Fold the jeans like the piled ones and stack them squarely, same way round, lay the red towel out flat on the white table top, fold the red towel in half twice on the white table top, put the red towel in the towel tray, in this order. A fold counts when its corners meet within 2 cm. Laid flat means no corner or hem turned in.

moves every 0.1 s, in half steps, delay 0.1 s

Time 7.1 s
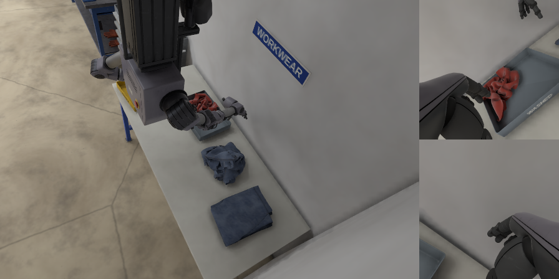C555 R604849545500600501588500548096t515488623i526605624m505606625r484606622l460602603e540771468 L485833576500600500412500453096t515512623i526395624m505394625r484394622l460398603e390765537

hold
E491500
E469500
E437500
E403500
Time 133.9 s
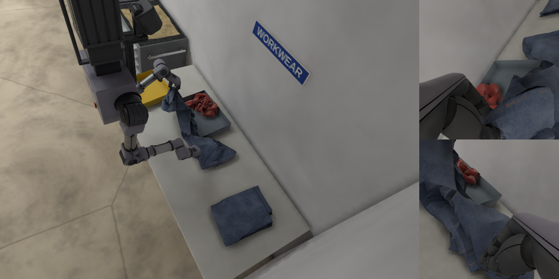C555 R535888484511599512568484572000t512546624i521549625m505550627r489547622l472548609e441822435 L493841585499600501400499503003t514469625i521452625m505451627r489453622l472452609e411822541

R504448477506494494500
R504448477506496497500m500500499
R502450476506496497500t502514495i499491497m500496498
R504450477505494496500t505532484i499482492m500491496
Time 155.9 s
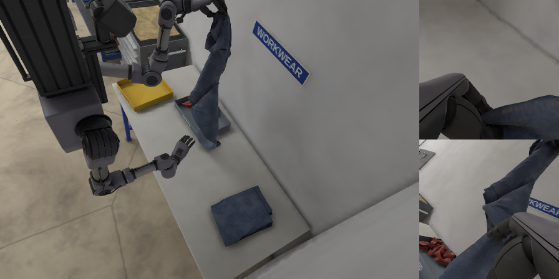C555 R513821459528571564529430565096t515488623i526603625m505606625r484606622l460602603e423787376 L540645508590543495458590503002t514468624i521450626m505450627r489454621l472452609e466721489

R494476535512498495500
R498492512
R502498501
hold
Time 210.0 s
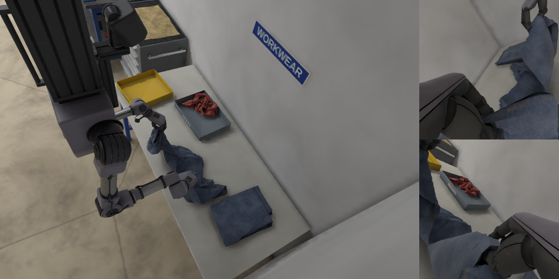C555 R523845411508598516548482586000t523561616i524582629m505547626r487568622l467569610e436786352 L478839493517598496404518524002t514468624i521451625m505451627r489455621l472452609e383787455

hold
hold
hold
hold
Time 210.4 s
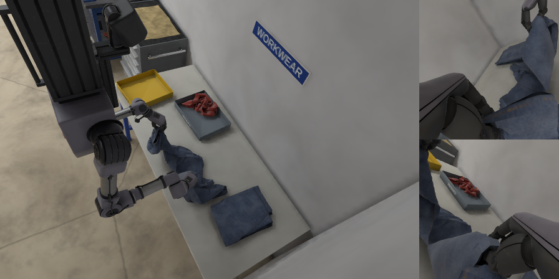C555 R523845411508598516548482586000t523561616i524582629m505547626r487568622l467569610e436786352 L478839493517598496404518524002t514468624i521451625m505451627r489455621l472452609e383787455

hold
hold
hold
hold
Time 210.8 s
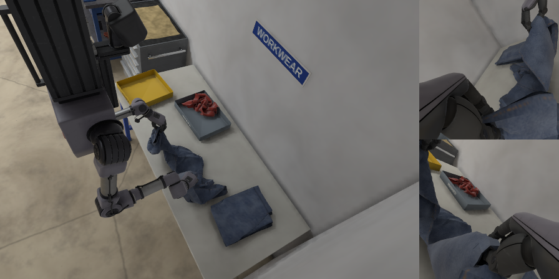C555 R523845411508598516548482586000t523561616i524582629m505547626r487568622l467569610e436786352 L478839493517598496404518524002t515468624i521451625m505451627r489455621l472452609e383787455

hold
hold
hold
hold
R503472506501498498500 L504472505499500497500
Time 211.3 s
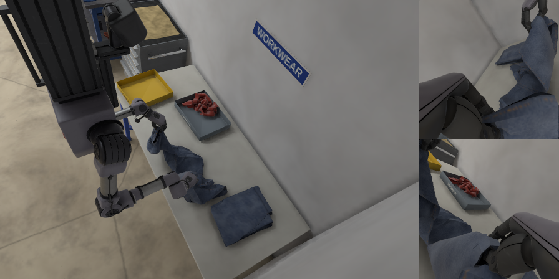C555 R523845411508598516548482586000t523561616i524582629m505547626r487568622l467569610e436786352 L478839493517598496404518524002t514468624i521451625m505451627r489455621l472452609e383787455

R507444513503496499500 L509446508
R508430518503496499500 L513432510499502497500
R509432517504496498500 L515432506499502497500
R506432517505496498500 L514430508500502496500
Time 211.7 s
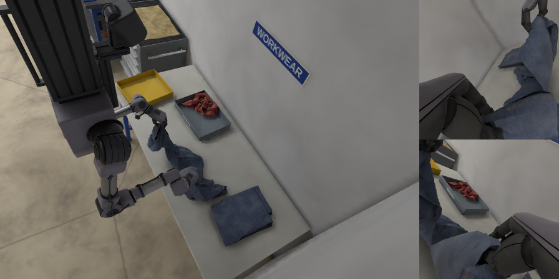C555 R524836413509598517546481587000t523561616i524582629m505547626r487568622l467569610e437786352 L479831494519598496405520524002t515468624i521451625m505451627r489455621l472452609e384787456

R507432516503494499500 L514430508
R508432518503494499500 L513432510498500496500
R508430518504496498500 L513432510498500496500
R508434518505496498500 L513434510499502497500
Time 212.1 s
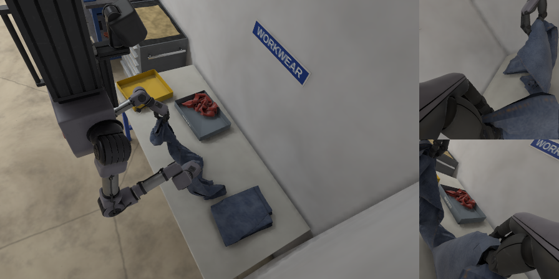C555 R526822417509598520542478588000t523561616i524582629m505547626r487568622l467569610e439786352 L482816496522597495406523524002t515468624i521451625m505451627r489455621l472452609e387788458

R508434518504496500500 L514432508499502497500
R508434518503496499500 L515432511
R506436517503496499500 L511436509499500497500
R506458510503496499500 L506460506499500497500
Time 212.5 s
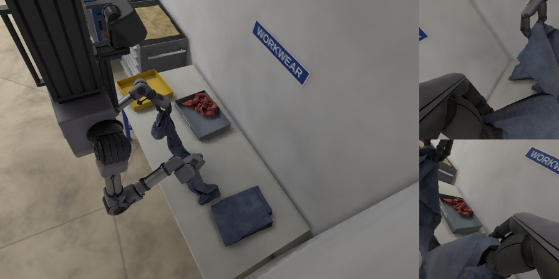C555 R527808421510597523540475588000t523561616i524582629m505547625r487568622l467569610e443787355 L485802498524597494406525525002t515468624i521451625m505451627r489455621l472452609e392788462

hold
R500498500
hold
hold
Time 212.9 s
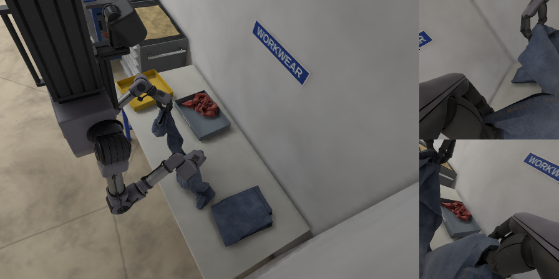C555 R528803422510597524538474589000t523561616i524582629m505547625r487568622l467569610e446787356 L486797498525597494407526525002t515468624i521451625m505451627r489455621l472452609e394788464

R500498500 L500498500
B502499500
B509496500
B521492500
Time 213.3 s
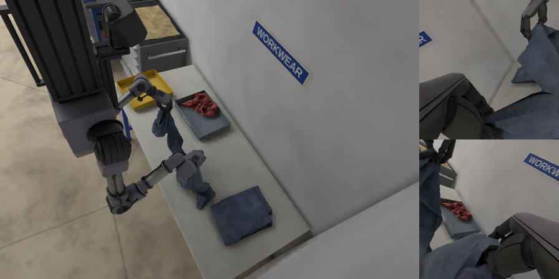C555 R528803422510597524538474589000t523561616i524582629m505547625r487568622l467569610e446787356 L486797498525597494407526525002t515468624i521451625m505451627r489455621l472452609e394788464

B533487500
B544483500
B552479500
B557477500
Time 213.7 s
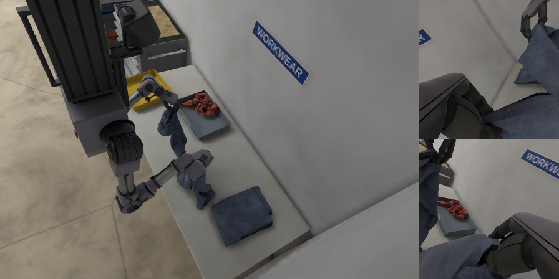C555 R541803424510597524538474589000t523561616i524582629m505547625r487568622l467569610e459787358 L499797500525597494407526525002t515468624i521451625m505451627r489455621l472452609e407788466

B560476500
B562475500
B559476500
B555478500
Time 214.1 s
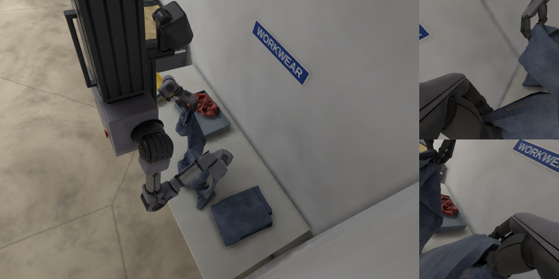C555 R568803427510597524538474589000t523561616i524582629m505547625r487568622l467569610e486787361 L526797503525597494407526525002t515468624i521451625m505451627r489455621l472452609e433788469

B547481499
B539484499
B528489500
B516494501
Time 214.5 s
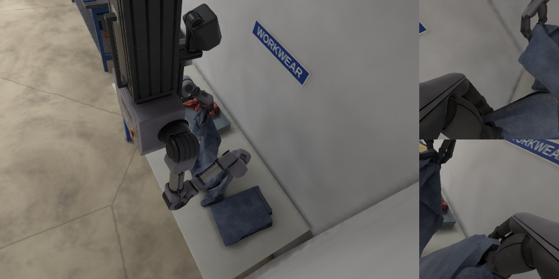C555 R590803430510597524538474589000t523561616i524582629m505547625r487568622l467569610e508787363 L548797506525597494407526525002t515468624i521451625m505451627r489455621l472452609e456788472

hold
hold
hold
hold
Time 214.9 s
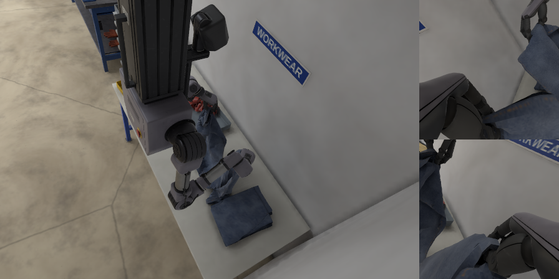C555 R594803430510597524538474589000t523561616i524582629m505547625r487568622l467569610e512787364 L552797506525597494407526525002t515468624i521451625m505451627r489455621l472452609e460788472

hold
L500496500
R500504500e500506500 L500502500e502506501
R500518500e500518500 L500516500e502518501
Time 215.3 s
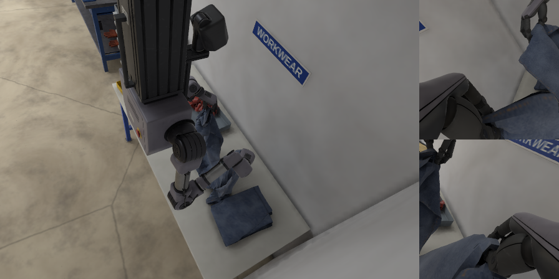C555 R594803430510597524538474589000t523561616i524582629m505547625r487568622l467569610e512787364 L551797506525597494407526525002t515468624i521451625m505451627r489455621l472452609e460788472

R500534500e500534500 L500532500e500534500
R500544500e500542500 L500544500e499542502
R500552500e498544499 L500554500e496544500
R500548500e498542499 L500550500e498542499
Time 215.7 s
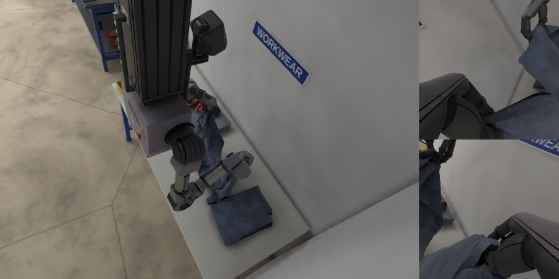C555 R594810430510597524538474589000t523561616i524582629m505547625r487568622l467569610e512793364 L552804506525597494407526525002t515468624i521451625m505451627r489455621l472452609e459794472

R500544500e500542500 L500542500e500542500
R502538501e502542501 L502536501e502542501
R500540500e500542500 L502540501e502542501
R500542500e500542500 L500542500e500542500
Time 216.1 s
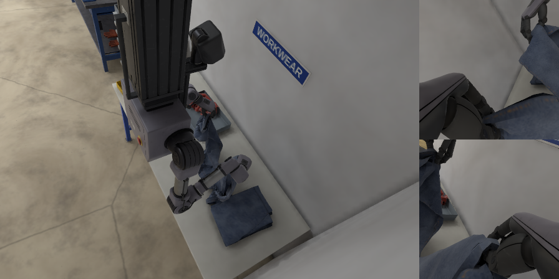C555 R594819430510597524538474589000t523561616i524582629m505547625r487568622l467569610e511802364 L552813506525597494407526525002t515468624i521451625m505451627r489455621l472452609e459803472

R500540500e500542500 L500540500e500542500
R500540500e503542499 L500538500e502542501
R500534500e503542499 L500534500e503542502
R500526500e504542500 L500526500e505542503
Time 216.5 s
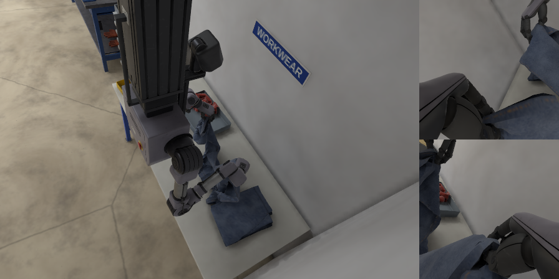C555 R594828430510597524538474589000t523561616i524582629m505547625r487568622l467569610e511811364 L552822506525597494407526525002t515468624i521451625m505451627r489455621l472452609e459812472

hold
R502500501
hold
L500502500500500500500
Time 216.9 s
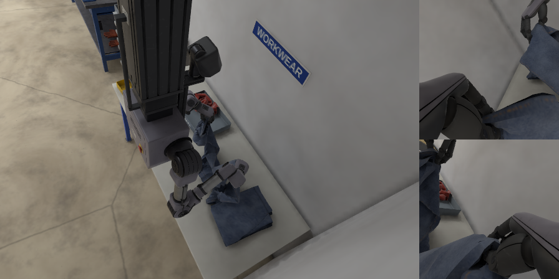C555 R594831430510597524538474589000t523561616i524582629m505547625r487568622l467569610e512816364 L552825506526596494407526525002t515468624i521451625m505451627r489455621l472452609e460817472

hold
hold
R511512520 L515514513500498500500
R520524541 L530526524500496500500
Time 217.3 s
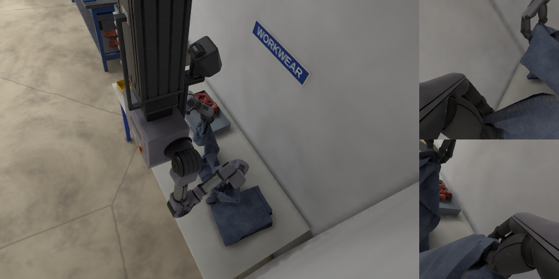C555 R594831430510597524538474589000t523561616i524582629m505547625r487568622l467569610e512816364 L552826506526596494407526525002t515468624i521451625m505451627r489455621l472452609e460817472

R528530557 L539532533500496500500
R528530552 L538532531500494500500
R528532548 L538534526502494501500
R529532542 L539534524502494501500
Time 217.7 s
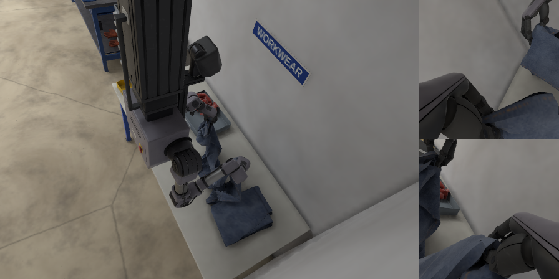C555 R599837440510597524538474589000t523561616i524582629m505547625r487568622l467569610e514817379 L559832512526596494406526522002t515468624i521451625m505451627r489455621l472452609e464817476

R534536533497502501500 L542536524
R541540525497504501500 L544540520501496503500
R543542522 L547540518501496503500
R545542521497502501500 L548542516501494503500
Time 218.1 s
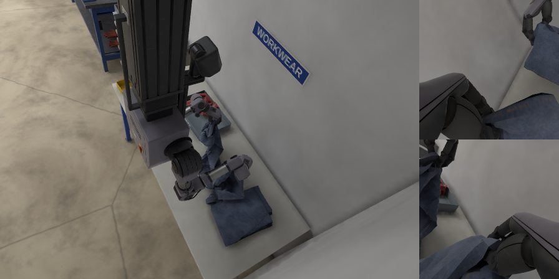C555 R606845448509597523539475589000t523561615i524582629m505547625r487568622l467569610e519817387 L567840517525597495405525519002t514468624i521451625m505451627r489455621l472452609e471817478

R543542522497504501500 L545542518
R543542522 L545542518502496501500
R543542522498504499500 L545542518501494503500
R545542521 L546542519501494503500
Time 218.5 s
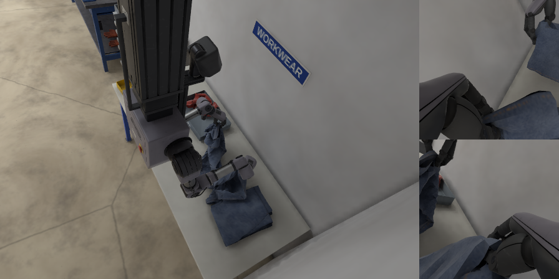C555 R615855452509597521541477588000t523561615i524582629m505547625r487568622l467569610e528815390 L577849520523597496404523516002t514468624i521451625m505451627r489455621l472452609e479815481

R545542521497502501500 L546540519503494502500
R544544520497504501500 L545542518503496502500
R542544519 L543542517501496503500
R539546520498504499500 L540542518500494500500
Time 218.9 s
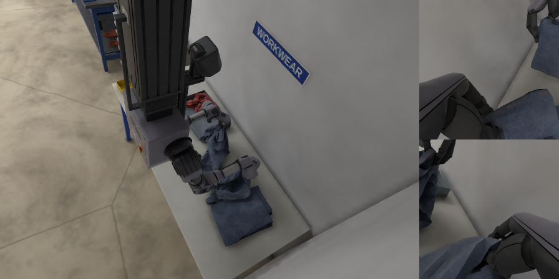C555 R625864456508598519543479588000t523561616i524582629m505547625r487568622l467569610e538812395 L587859524521598498403521513002t514468624i521451625m505451627r489455621l472452609e489812484

R540548518498506499500 L539542517500494500500
R539546517501506498500 L540540515500494500500
R539548517501506498500 L540540515
R537544516 L536536513503496499500
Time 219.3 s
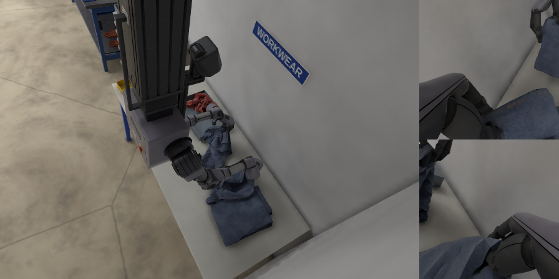C555 R633874460509598518546479586000t523561616i524582629m505547625r487568622l467569610e548807400 L595868528521598498403521509002t514468624i521451625m505451627r489455621l472452609e498808489

R524528511500504500500 L522522510
R508510502500502500500 L507506504500498500500
hold
hold
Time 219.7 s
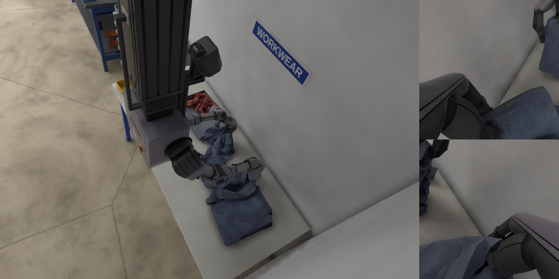C555 R638881462510598518548479585000t523561616i524582629m505547625r487568622l467569610e557802404 L600873530521598499402521507002t514468624i521451625m505451627r489455621l472452609e504804492

hold
hold
L500496500
hold
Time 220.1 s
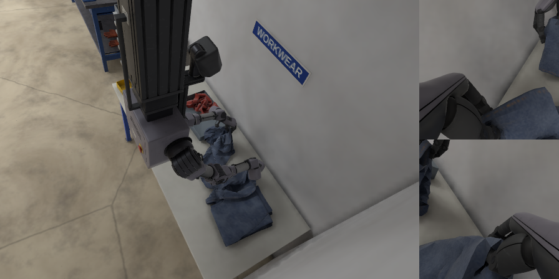C555 R638881462510598518548479585000t523561616i524582629m505547625r487568622l467569610e557802404 L600873530521598499402521507002t514468624i521451625m505451627r489455621l472452609e504804492

hold
hold
Rt497509494i500498500m500490494 L500504500t505462482m500512493r500502499l500499500
Rt495496502i500501500m500502499r499506501l499505500 Lt503474490i499509496m500501497r499492502l498491502
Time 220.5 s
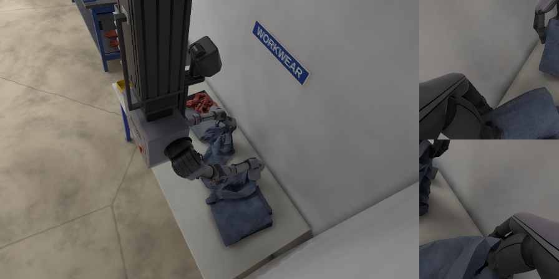C555 R638881462510598518548479585000t523561616i524582629m505547625r487568622l467569610e557802404 L600873530521598499402521507002t514468624i521451625m505451627r489455621l472452609e503804492

Rt493465510i501508498m500528503r498517501l497516500 Lt501505501i502479503m500474502r497469504l494470502
Rt493445510i501513497m500544502r498525500l496520499 Lt501531501i504462502m500458501r496459502l492461499
Rt494446508i501512497m500539501l496518497 Lt501539500i504461499m500465499r496462498l493467496
Rt497461499m500520498r499511499l498510497 Lm500483498
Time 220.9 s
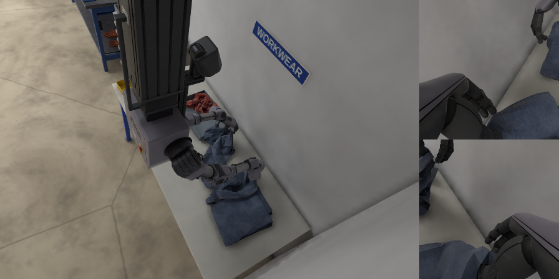C555 R638881462510598518548479585049t517522626i525592627m505580628r485589623l463588609e557802404 L600873530521598499402521507047t515484626i523423628m505419629r486420625l465418611e504804492

Rt499483498m500511497 L500500500t500511498i501487497m500490497r499490498l498492497
Rm500506499
Li500498500
Rm500501500 Lm500499500
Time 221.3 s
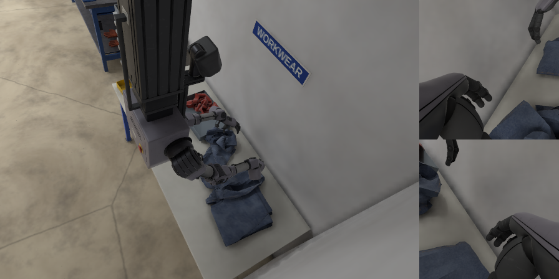C555 R638881462510598518548479585083t515497624i525596626m505595625r485595622l462595607e557802404 L600873530521598499402521507083t515502624i525404625m505405625r485404622l462407608e504804492

hold
hold
hold
hold
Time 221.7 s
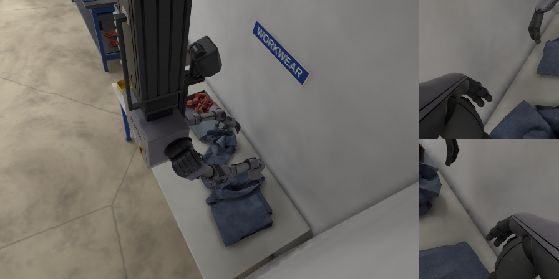C555 R638881462510598518548479585084t515497624i525596626m505596625r485595622l462595607e557802404 L600873530521598499402521507083t515503624i525405626m505404625r485404622l462407608e504804492

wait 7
L501500498
hold
hold
hold
R493468492 L488472500
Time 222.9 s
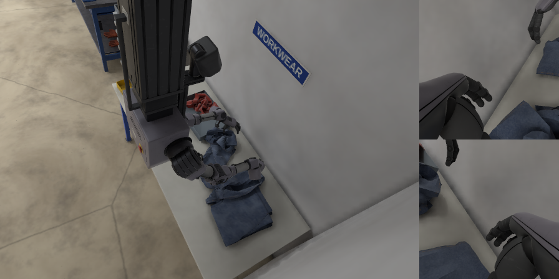C555 R638881462510598518548479585084t515497624i525596626m505596625r485595622l462595607e557802404 L600873529521598499402521507083t515503624i525405626m505404625r485404622l462407608e504804492

R487436483 L477446501500504500500
R480422475 L468432500
R484424475t500501500 L470432504499504502500
R488422477 L475428504500504500500
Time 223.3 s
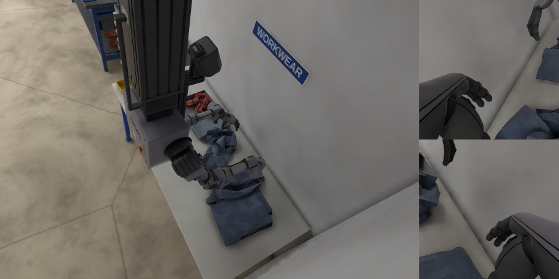C555 R635868458510598518548479585084t515497624i525596626m505596625r485595622l462595607e548807399 L595862530521598499403521509083t515503624i525405626m505404625r485404622l462407608e498808489

R483426474 L471432502499506502500
R467450465496504502500 L455456491500504504500
R451470452494506503500 L439476482501502507500
R441486446493508505500 L426492472500500509500
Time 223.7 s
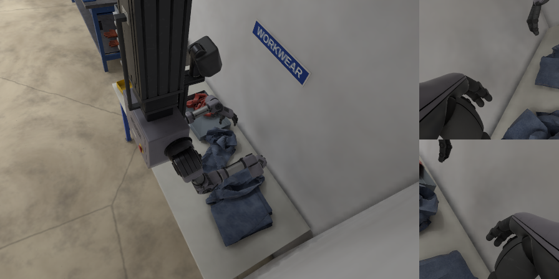C555 R628854451510598516550481584083t515498624i525596626m505596625r485595622l462595607e538813393 L586850528518598499402518512083t515503624i525405626m505404625r485404622l462407608e489812486

R439488445493508505500 L424494471500500509500
R443488447494508506500 L426494472500500509500
R443488447494508506500 L426496472500500509500
R442490444493508505500 L427496470501500510500
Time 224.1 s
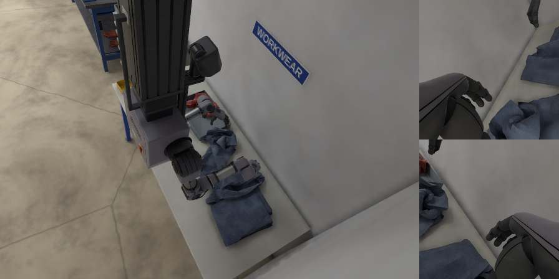C555 R616852439507599511556487582083t515498624i525596626m505596625r485595622l462595607e525816385 L570849523512599499401512511083t515503624i525405626m505404625r485404622l462407608e477816480

R440494448492510507500 L428502469501500510500
R440510457493516505500 L435518468501496507500
R439524466495520504500 L439536466499492506500
R438536467495522504500 L439546466499488506500
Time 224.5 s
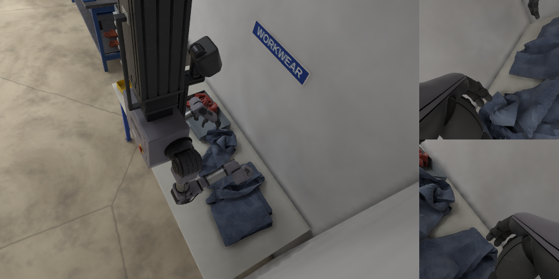C555 R605852430505600506563492577083t515498624i525596626m505596625r485595622l462595607e515817381 L557851517508600500401508509083t515503624i525405626m505404625r485404622l462407608e469817473

R446534469496520502500 L444544468500488504500
R465520480497514501500 L463528479
hold
hold
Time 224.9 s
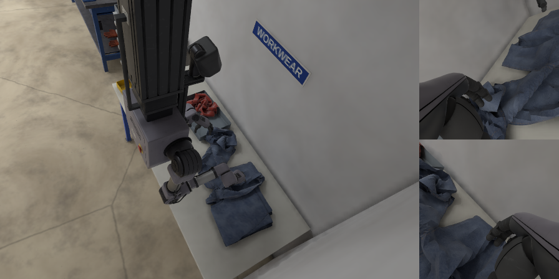C555 R595858425504600504572494569083t515498624i525596626m505596625r485595622l462595607e501816380 L547858511505600500400505503083t515503624i525405626m505404625r485404622l462407608e459816464

R502500501
hold
hold
hold
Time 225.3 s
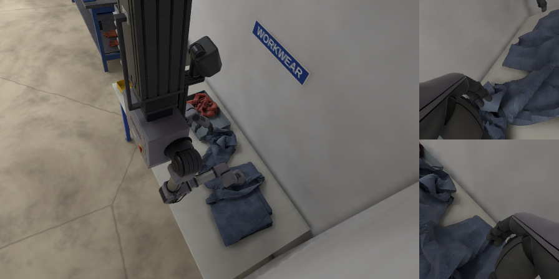C555 R595858425504600504572494569083t515498624i525596626m505596625r485595622l462595607e500816381 L547858512505600500400505503083t515503624i525405626m505404625r485404622l462407608e459816464

R499502502
hold
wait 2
B499500500
B493498500
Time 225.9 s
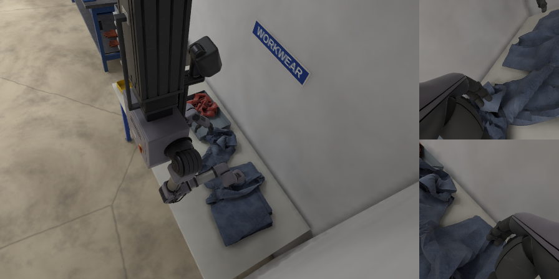C555 R595858425504600504572494569083t515498624i525596626m505596625r485595622l462595607e500816381 L547858512505600500400505503083t515503624i525405626m505404625r485404622l462407608e459816464

B481494500
B466490500
B454486500
B445483500
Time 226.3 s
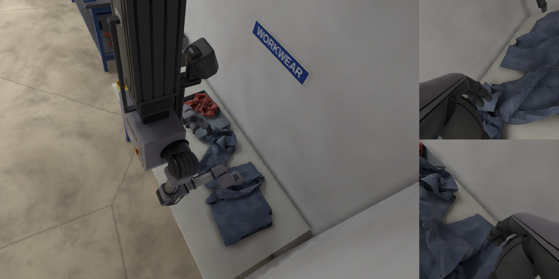C555 R589858418504600504572494569083t515498624i525596626m505596625r485595622l462595607e491816372 L541858505505600500400505503083t515503624i525405626m505404625r485404622l462407608e450816455

B440482500
L500500500 B438482500
B442483499
B451485499
